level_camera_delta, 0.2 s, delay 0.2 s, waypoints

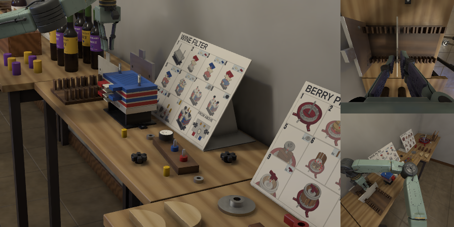R -220 472 2018, 0 100 0, -88 0 -47, 15. Base. Camera 655, 1 34 94, 100 -3 0

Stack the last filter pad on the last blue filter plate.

R500521500501500500500 B500500500
